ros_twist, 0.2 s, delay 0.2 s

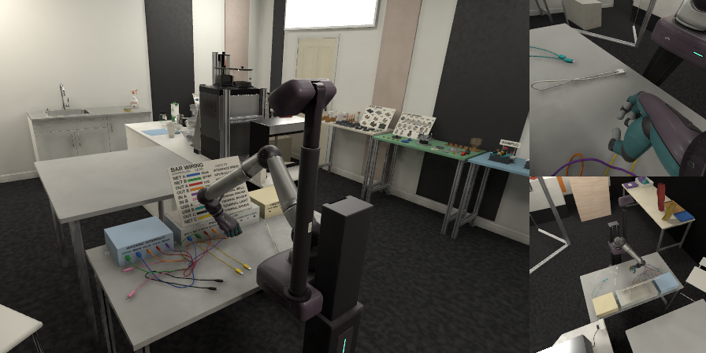R 512 27 101, 27 -30 -91, -92 -35 -16, 8, tips 17 31 106, 18 63 108, 6 43 74, -10 40 66, -21 39 59. Base. Camera -656 796 901, 73 -59 -34, -62 -78 4

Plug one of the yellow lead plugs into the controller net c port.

twist: {linear: {x: -0.063, y: 0.017, z: -0.018}, angular: {x: -0.03, y: 0.10, z: -1.09}}
gripper: {position: 0.008}
thumb: {thumb_x: 0.000, thumb_y: 0.000, thumb_z: 0.000}
index: {index_x: 0.000, index_y: 0.000, index_z: 0.000}
middle: {middle_x: 0.000, middle_y: 0.000, middle_z: 0.000}
ring: {ring_x: 0.000, ring_y: 0.000, ring_z: 0.000}
little: {little_x: 0.000, little_y: 0.000, little_z: 0.000}
cmd_vel: {linear: {x: 0.000, y: 0.000}, angular: {z: 0.00}}
